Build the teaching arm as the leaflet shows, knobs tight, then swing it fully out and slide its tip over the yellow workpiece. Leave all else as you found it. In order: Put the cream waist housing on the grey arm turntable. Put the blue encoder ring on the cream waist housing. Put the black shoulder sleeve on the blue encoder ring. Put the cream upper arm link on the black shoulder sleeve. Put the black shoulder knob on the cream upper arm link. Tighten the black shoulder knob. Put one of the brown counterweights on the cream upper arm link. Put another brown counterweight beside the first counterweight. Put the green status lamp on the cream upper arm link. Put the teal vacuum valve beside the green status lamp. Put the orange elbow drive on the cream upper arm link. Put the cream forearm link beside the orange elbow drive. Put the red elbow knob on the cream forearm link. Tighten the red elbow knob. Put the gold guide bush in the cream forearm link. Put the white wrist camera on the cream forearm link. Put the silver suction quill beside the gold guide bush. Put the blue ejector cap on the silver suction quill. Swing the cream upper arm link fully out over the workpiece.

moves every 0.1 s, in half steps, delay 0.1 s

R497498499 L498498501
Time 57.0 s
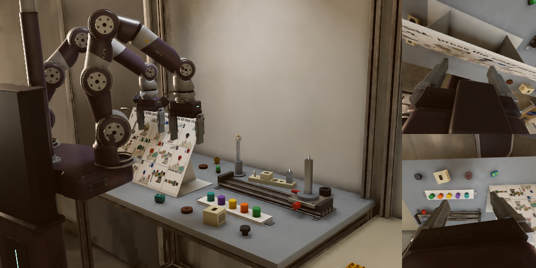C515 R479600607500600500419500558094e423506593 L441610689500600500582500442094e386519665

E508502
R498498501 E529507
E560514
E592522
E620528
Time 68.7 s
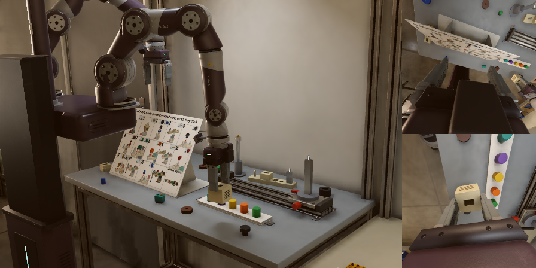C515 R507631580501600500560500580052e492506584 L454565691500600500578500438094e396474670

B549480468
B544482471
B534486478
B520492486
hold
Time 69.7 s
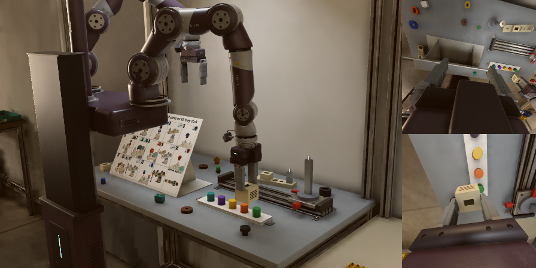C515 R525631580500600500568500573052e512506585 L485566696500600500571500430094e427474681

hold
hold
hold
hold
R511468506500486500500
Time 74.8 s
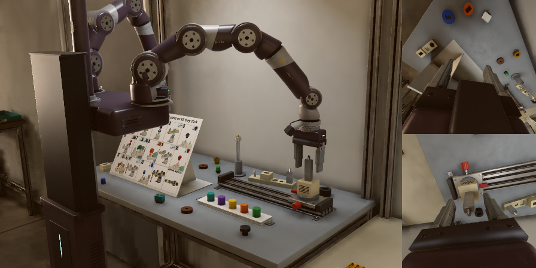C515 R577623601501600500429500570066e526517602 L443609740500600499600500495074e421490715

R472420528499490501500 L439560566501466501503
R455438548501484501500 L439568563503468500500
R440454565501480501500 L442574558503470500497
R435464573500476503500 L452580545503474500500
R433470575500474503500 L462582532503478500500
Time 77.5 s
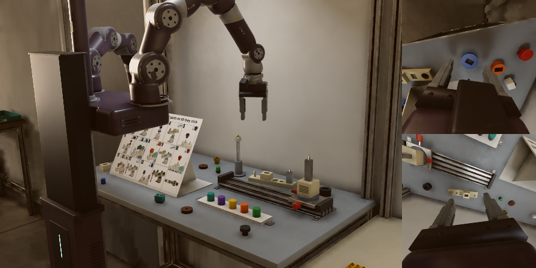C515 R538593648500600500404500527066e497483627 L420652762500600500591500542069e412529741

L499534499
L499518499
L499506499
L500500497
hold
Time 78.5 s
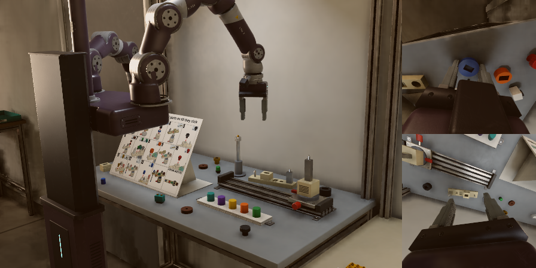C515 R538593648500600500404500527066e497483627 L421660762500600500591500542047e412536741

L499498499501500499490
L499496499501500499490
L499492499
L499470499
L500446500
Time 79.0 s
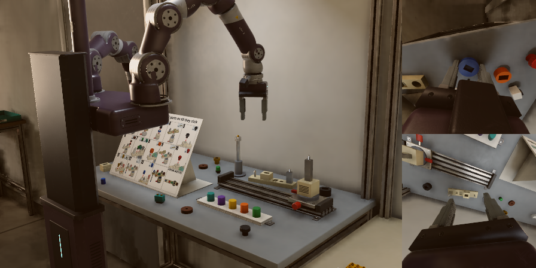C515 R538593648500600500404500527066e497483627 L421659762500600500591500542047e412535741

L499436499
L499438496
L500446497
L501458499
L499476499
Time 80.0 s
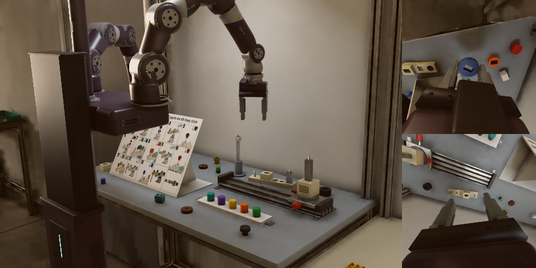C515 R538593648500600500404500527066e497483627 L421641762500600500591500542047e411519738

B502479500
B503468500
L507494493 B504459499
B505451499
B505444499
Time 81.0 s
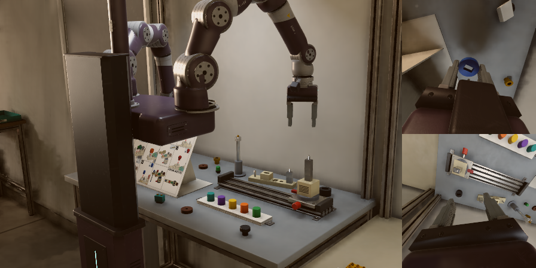C515 R577593615500600500404500528066e533483597 L460641730500600500591500542047e448519708

B505443499
B504450499
B504459499
B503468500
B502478500
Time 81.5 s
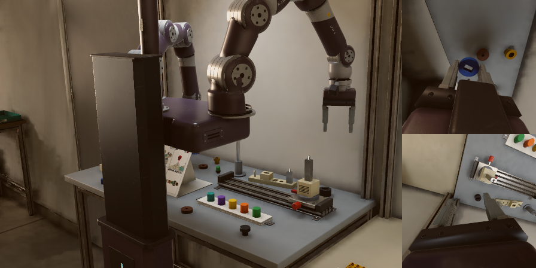C515 R600593596500600500404500528066e556483577 L483641712500600500591500542047e471519689

B501489500
hold
hold
hold
hold
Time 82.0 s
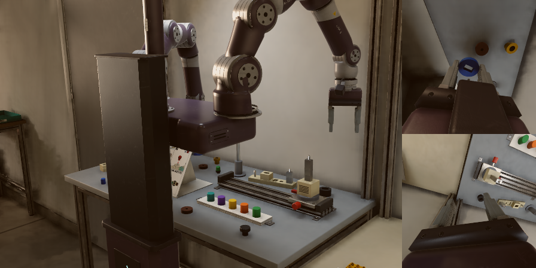C515 R602593595500600500404500528066e561483574 L485641710500600500591500542047e476519685

hold
R497500466500506500500 L520486474500504500500
R490498434500516500500 L538476450500506500500
R486496412500524500500 L548472435500510500500
R486496401500532500500 L555470425500514500500
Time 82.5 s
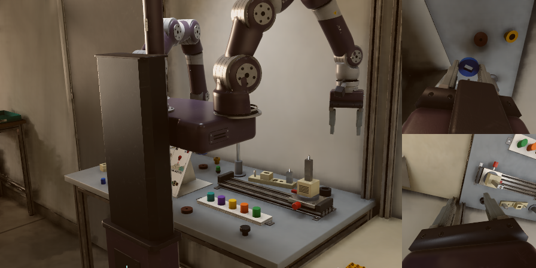C515 R601593585500600500407500536066e560482570 L491638703500600501592500539047e480515682

R486496395500538500500 L561466425500516500500
R484498397500538500500 L563466425497516500500
R486500401499538501500 L565468423497518500500
R487500405497536500500 L568468421499518499500
R486500415497530500500 L568468421499520499500
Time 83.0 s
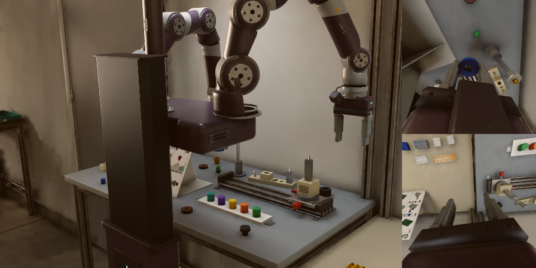C515 R597593558500600501424499566066e558478556 L509629682500600501597500524047e493506668

R486500424497522500500 L568470421499522499500
R486498438497516500500 L570472421499522499500
R487498453497510500500 L572474422497522500500
R493498473500506500500 L569472425497522500500
R497498492500502500500 L566472428499522499500
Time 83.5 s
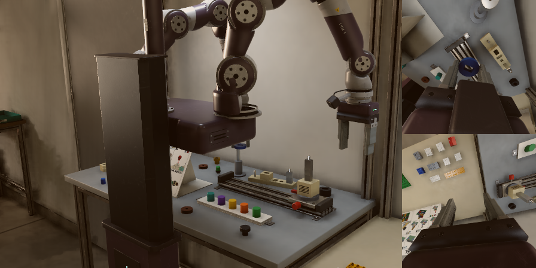C515 R594593541500600501436500577066e556478546 L529621661499600501600501503047e504500649

L566470428499522499500
L565470426497524500500
L565468423497522500500
L565468421499522499500
L566470422499522499500
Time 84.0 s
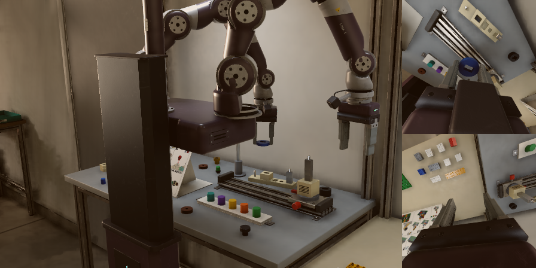C515 R594593540500600500437500577066e556478546 L547613640499600501598501482047e510497633

L566472422497520500500
L565470423497518500500
L562470423499518499500
L562472421499518499500
L559476421499516499500
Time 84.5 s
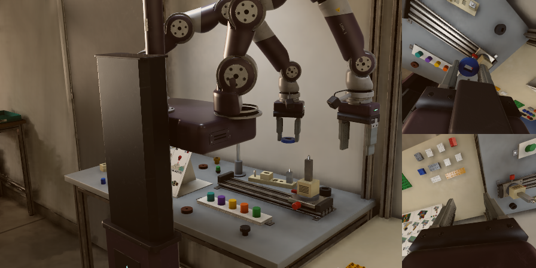C515 R594593540500600500437500577066e556478546 L566606619499600501593501464047e515499620

L555486431499512499500
L547500445499508499500
L530518465499506499500
L513532479
L503532489500502497500
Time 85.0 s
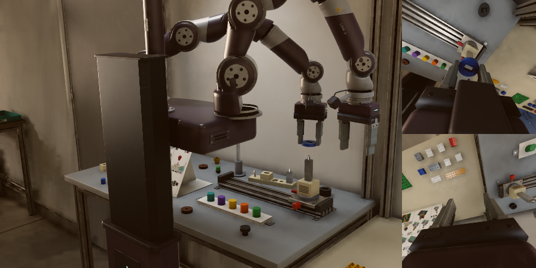C515 R595593540500600500437500577066e556478546 L578606604499600500590501456047e521508610

L497522494
L494510497
hold
hold
hold
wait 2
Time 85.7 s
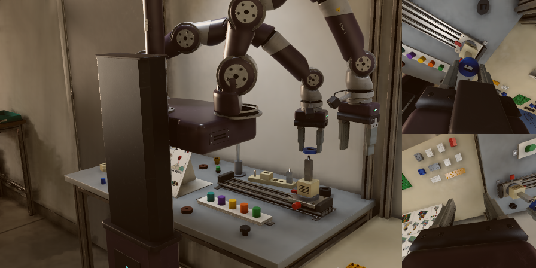C515 R594593540500600500437500577066e556478546 L578611602500600501589500455047e522512609

R496496501 L497498503
hold
R496498501 L496496501
hold
hold
L491504494
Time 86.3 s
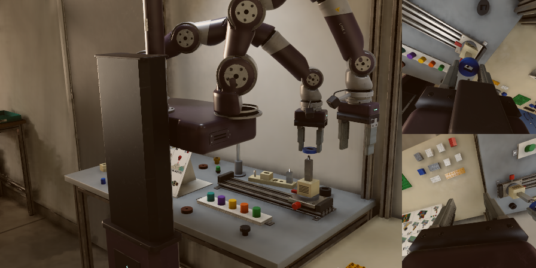C515 R594593541500600500437500577066e556478546 L578610603500600501589500455047e522512609

L490510490
L490514493
L490518496
L493518499
L497518500
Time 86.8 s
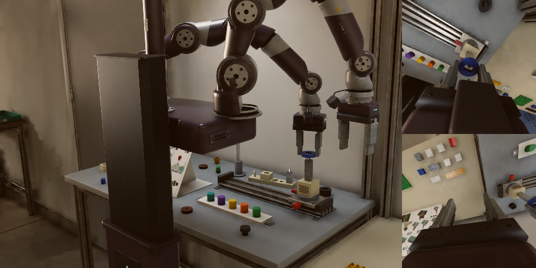C515 R594593541500600500437500577066e556478546 L577614601500600501589500455047e523513608

L497516500
L497514500
hold
L494502500
hold
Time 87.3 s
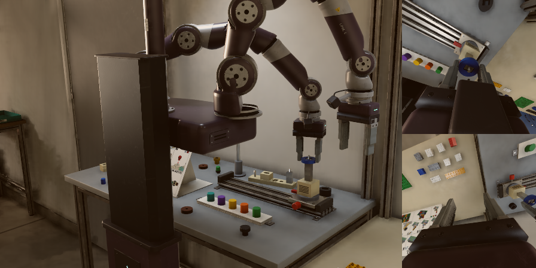C515 R594593541500600500437500577066e556478546 L577618601500600501589500455047e524516608

hold
L494526500
L494554500
L494560500
L494550500
L496538499
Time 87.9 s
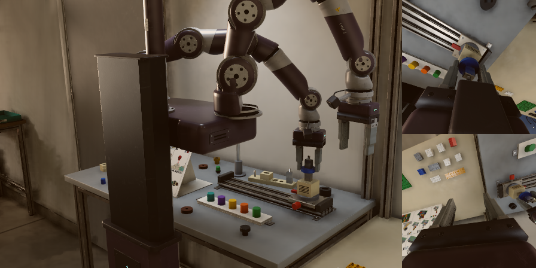C515 R594593541500600500437500577066e556478546 L577628601500600501589500455047e525523608

L496526499500500500515
L496512499
hold
L499498499
L497492500
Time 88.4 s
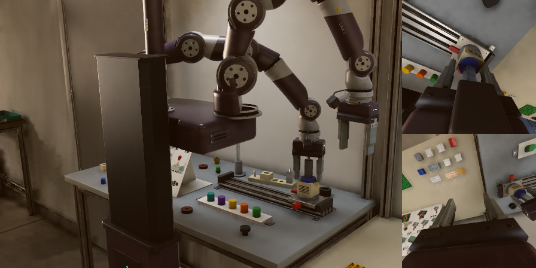C515 R594593541500600500437500577066e556478546 L577634601500600501589500455062e526529608

L499464501
L500432503
L499410501
R496498504 L493402504499498501500
R497510528500496500500 L473408524499492501500
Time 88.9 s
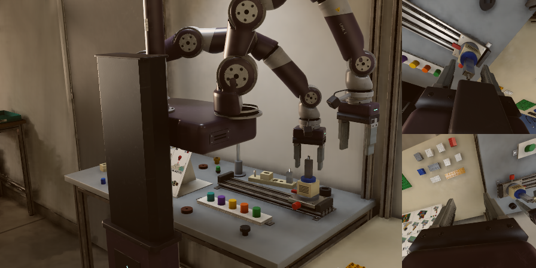C515 R594593541500600500437500577066e556478546 L577621601501600500589500455062e524519608

R500524557499490499500 L451420547500486500500
R500536576499484499500 L429442562501480501500
R500542588500480500500 L418462571500476503500
R497546591501476499500 L414476572500474503500
R499546589501474499500 L414484570500472503500
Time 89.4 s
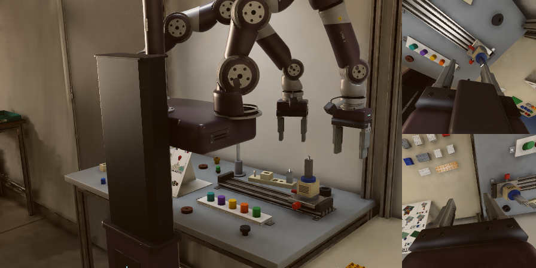C515 R595601556499600499429500570066e562482555 L563603614501600500595499469062e513497616

R503544591503472500500 L413486571500470503500
R506544593503470500500 L414484575501468501500
R503544596503468497500 L414482575501468501500
R502542598503468497500 L414480572500470503500
R502542598503468500500 L417480572500472503500
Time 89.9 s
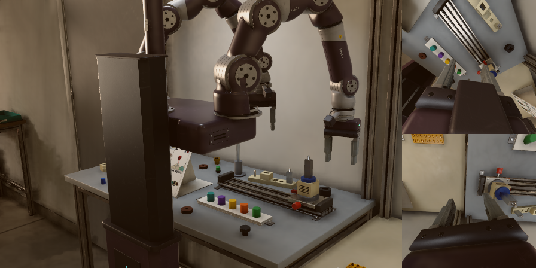C515 R596614582500600499412500548066e569493572 L541599634501600499600499497062e500485627

R502544598503468500500 L420482570501474501500
R505546598501470499500 L429484562503480503500
R507546598501470499500 L439486555501484504500
R507548598504472499500 L449486545500488503500
R507550592504474499500 L459488535501492501500
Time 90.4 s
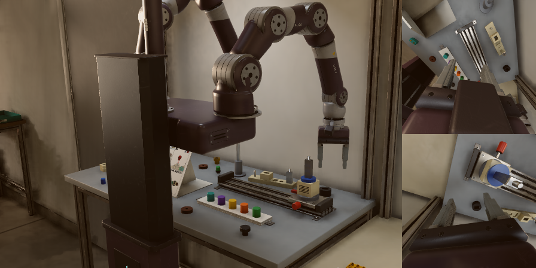C515 R598627609500600498402500520066e571508590 L522594652500600499598500519062e487478636

R504550583503478500500 L475494520
R502548572503482500500 L489498506
R499548555503486497500
R499548538503490497500
R499542518503494500500
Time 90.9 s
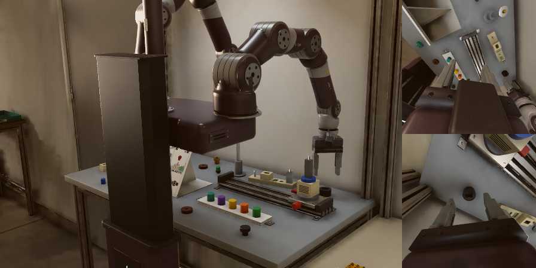C515 R599641630500600499400500501066e570527603 L516593657500600500598500522062e484476638

R499534504503496500500
R499518499501498499500
R499504499
hold
hold
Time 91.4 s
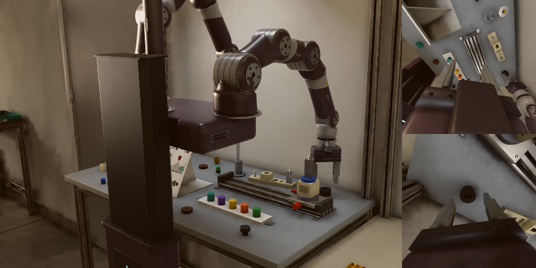C515 R599649632500600500400500498066e571534605 L516593657500600500598500522062e484476638

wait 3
R500498497 L500500497
hold
L499498499
hold
R499500499500500500496
R500518497
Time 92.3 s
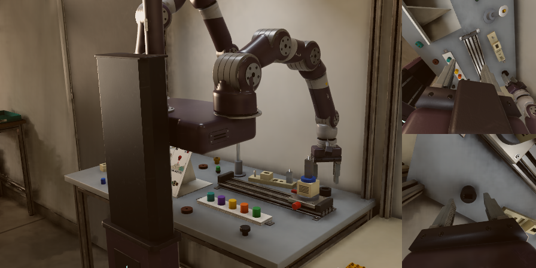C515 R599649632500600500400500498066e571534604 L516593657500600500598500522062e484477638

R503536494
R500540494
R499530499
R497518500
R497508497
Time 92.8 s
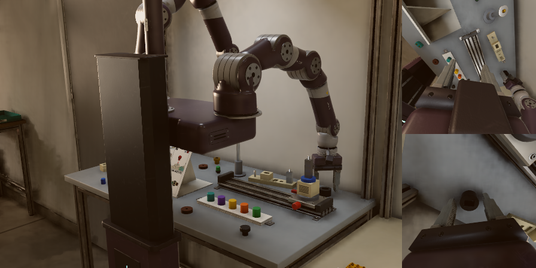C515 R600657632500600500400500498062e571542604 L516593657500600500598500522062e484477638

hold
hold
R497498500501498499460
R497498500500498500460
R499496499500500500460
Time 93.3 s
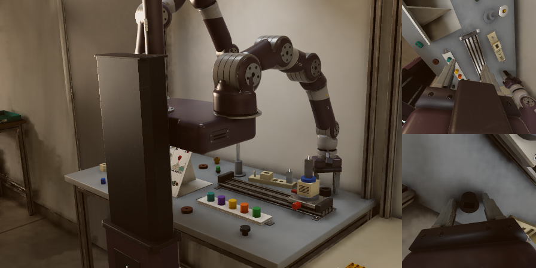C515 R599659631500600500400500497047e571543604 L516593657500600500598500522062e484477638

R499496499500500500490
R499498499500500500490
R499496499500500500490
R499490499
R499476499
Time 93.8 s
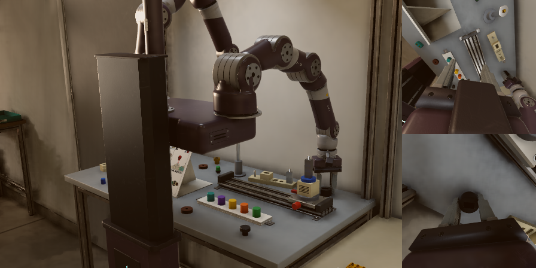C515 R599658631500600500400500497041e571543604 L516593657500600500598500522062e484477638

R499464499
R499462499
R499468499
R499482499
R499494499
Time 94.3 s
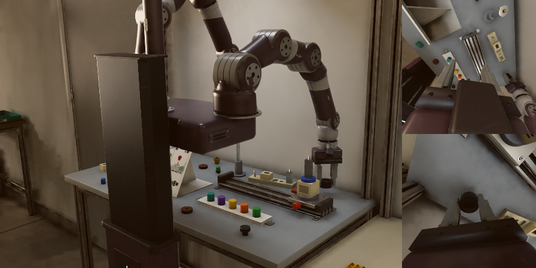C515 R600650631500600500400500497041e571535604 L516593657500600500598500522062e484477638

hold
hold
R493468493500506500500
R486438486500512500500
R477422475500516500500
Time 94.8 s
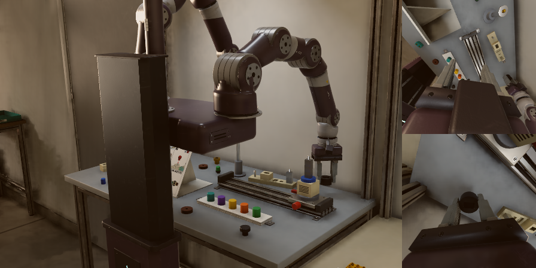C515 R599646631500600500400500500041e571532604 L517593657500600500598500522062e484477638

R467416462500522500500
R462414453499526501500
R459416451499528501500
R456420451499530501500
R453422448499530501500
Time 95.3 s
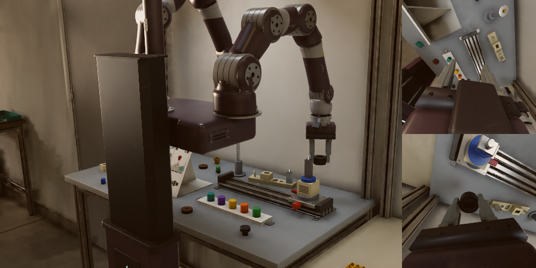C515 R590623619501600501403501523041e565507597 L516593657500600500598500522062e484477638

R455424446497528503500
R459428448497524503500
R462440451499520501500
R463458455499516501500
R473490468499510501500
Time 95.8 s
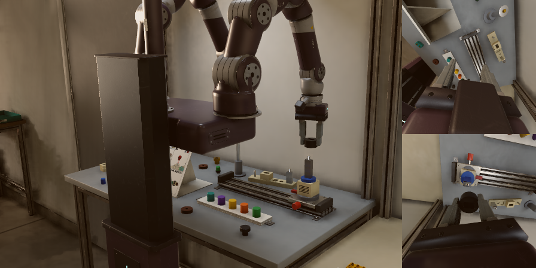C515 R579605606501600501410501544041e555487585 L516593657500600500598500522062e484477638

R484518479499506501500
R493526487
R499520493
R500510494
hold
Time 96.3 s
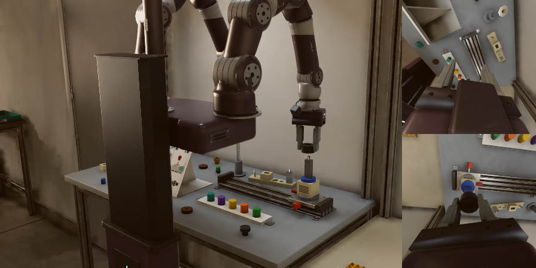C515 R576609602500600500412500548041e555488584 L517593657500600500598500522062e484477638

hold
hold
R500506500
R501514499
R500516497
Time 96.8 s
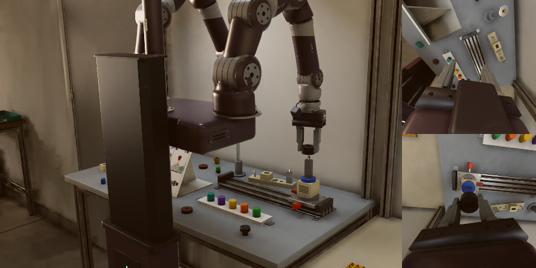C515 R577611601500600500412500548041e555489584 L516593657500600500598500522062e484477638

R499516499501498499500
R499516499
R496516499500500500500
R496514499
R499512499
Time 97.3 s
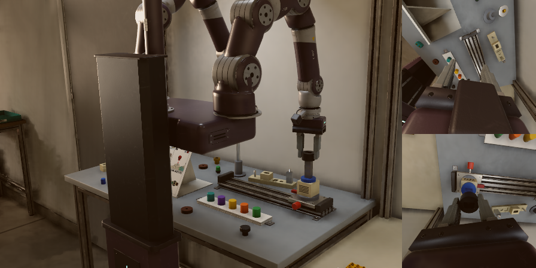C515 R577616601500600500412500547041e558493586 L516593657500600500598500522062e484477638

R496510499
hold
hold
hold
R497522500 L475492509500492500500
R497546500 L449486520500484500500
